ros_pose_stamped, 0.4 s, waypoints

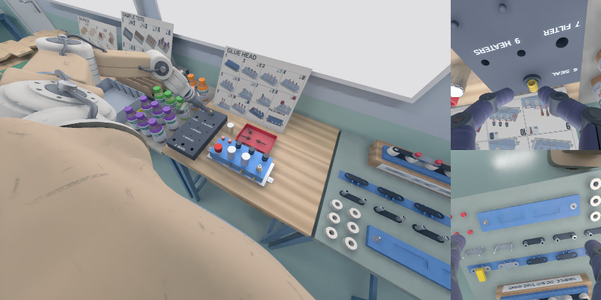R 452 -431 275, 0 0 -100, 0 100 0, 126, tips 0 -74 146, 0 74 147. L 426 533 59, 49 2 -87, 2 100 3, 25, tips 0 21 146, 0 -21 147. Base. Head 44 55. Camera 68 52 579, 41 40 -82, 70 -72 0
right_pose: {position: {x: 0.4516, y: -0.4312, z: 0.2754}, orientation: {x: 0.000, y: -1.000, z: 0.000, w: 0.001}}
right_gripper: {position: 0.1261}
right_thumb: {thumb_x: 0.0000, thumb_y: -0.0744, thumb_z: 0.1461}
right_index: {index_x: 0.0000, index_y: 0.0736, index_z: 0.1467}
left_pose: {position: {x: 0.4256, y: 0.5331, z: 0.0590}, orientation: {x: 0.013, y: 0.968, z: 0.011, w: 0.252}}
left_gripper: {position: 0.0253}
left_thumb: {thumb_x: 0.0000, thumb_y: 0.0213, thumb_z: 0.1459}
left_index: {index_x: 0.0000, index_y: -0.0206, index_z: 0.1466}
base: {forward: 0.0000, left: 0.0000, turn_left: 0.000}
head: {pan: 0.769, tilt: 0.961}

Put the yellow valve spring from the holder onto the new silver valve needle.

right_pose: {position: {x: 0.4513, y: -0.4309, z: 0.2757}, orientation: {x: 0.000, y: -1.000, z: 0.000, w: 0.001}}
left_pose: {position: {x: 0.4306, y: 0.5350, z: 0.0481}, orientation: {x: -0.087, y: 0.932, z: 0.033, w: 0.350}}
left_gripper: {position: 0.0251}
left_thumb: {thumb_x: 0.0000, thumb_y: 0.0207, thumb_z: 0.1458}
left_index: {index_x: 0.0000, index_y: -0.0204, index_z: 0.1465}
base: {forward: 0.0006, left: 0.0000, turn_left: 0.000}
head: {pan: 0.762, tilt: 0.959}
